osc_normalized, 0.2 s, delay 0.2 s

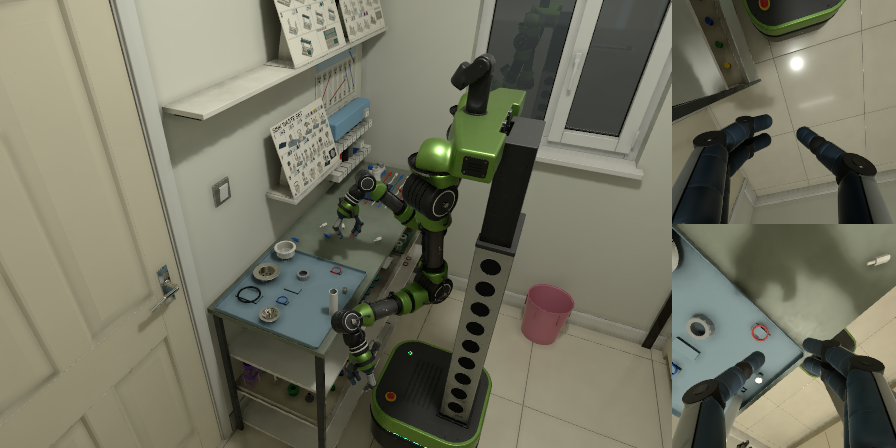R 442 -12 954, 0 -2 -100, -63 -78 1, 41, tips 0 -30 145, 12 28 146, -12 28 146. L 160 478 764, 0 0 -100, -94 35 0, 26, tips 0 22 146, 12 -21 146, -12 -21 146. Base. Camera -169 1314 1980, 37 -74 -56, -89 -45 0

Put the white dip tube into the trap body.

[-0.095, 0.365, -0.028, -0.004, 0.002, 0.178, 0.35, 0.000, 0.000, 0.000, 0.000, 0.000, 0.000, 0.000, 0.000, 0.000, 0.000, 0.000, 0.000, 0.000, 0.000, 0.000, 0.59, 0.000, 0.000, 0.000, 0.000, 0.000, 0.000, 0.000, 0.000, 0.000, 0.000, 0.000, 0.000]
